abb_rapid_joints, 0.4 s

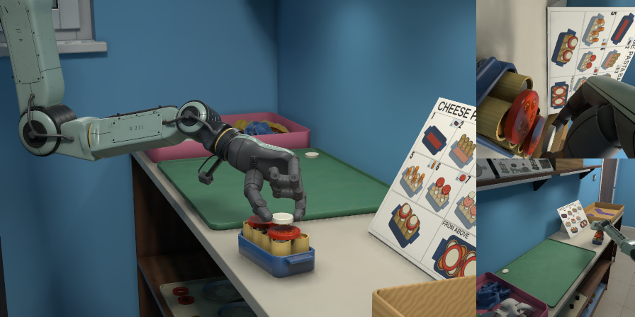R joints 64 0 102 -28 -41 -42, 245 -565 101, -49 -71 -50, 83 -56 -2, 20, tips 18 28 149, 20 81 150, 9 53 79, -14 51 71. Torso joints 755. Base. Camera -686 -1455 501, 66 71 -23, 73 -68 -2
MoveAbsJ [63.6,0.3,101.5,-27.7,-40.8,-41.5], vmax, fine, tool0;
g_MoveTo 20.1;
Set_thumb [18.2,28.0,149.0];
Set_index [20.3,81.4,150.4];
Set_middle [8.5,53.1,79.1];
Set_ring [-13.5,50.6,70.6];
Set_torso [755.0];
Set_base [0.0,0.0,0.0];

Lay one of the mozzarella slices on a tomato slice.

MoveAbsJ [63.8,0.3,100.0,-28.4,-39.4,-40.6], vmax, fine, tool0;
g_MoveTo 4.7;
Set_thumb [19.9,34.9,148.0];
Set_index [21.2,76.0,150.2];
Set_middle [8.5,53.1,81.1];
Set_ring [-13.5,49.6,72.6];
